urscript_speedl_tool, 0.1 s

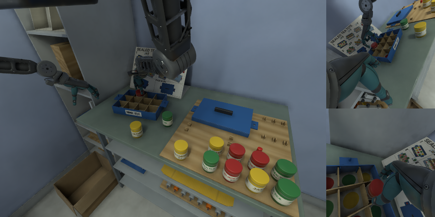R -170 449 831, 0 100 0, -45 0 89, 67, tips 15 6 125, 24 87 126, 6 87 125, -10 40 66. L -438 418 679, 0 100 0, -86 0 -50, 96, tips 15 12 123, 21 -106 124, 4 -106 125, -13 -107 122. Base. Camera 532, -3 59 81, 100 5 0

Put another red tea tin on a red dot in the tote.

speedl(in_tool([-0.005, -0.038, -0.123, 0.00, 0.00, 0.00]), a=5) # right
rq_move(78) # right
set_thumb([0.000, 0.000, 0.000]) # right
set_index([0.000, 0.000, 0.000]) # right
set_middle([0.000, 0.000, 0.000]) # right
set_ring([0.000, 0.000, 0.000]) # right
speedl(in_tool([0.000, 0.000, 0.000, 0.00, 0.00, 0.00]), a=5) # left
rq_move(0) # left
set_thumb([0.000, 0.000, 0.000]) # left
set_index([0.000, 0.000, 0.000]) # left
set_middle([0.000, 0.000, 0.000]) # left
set_ring([0.000, 0.000, 0.000]) # left
set_base([0.000, 0.000, 0.00])
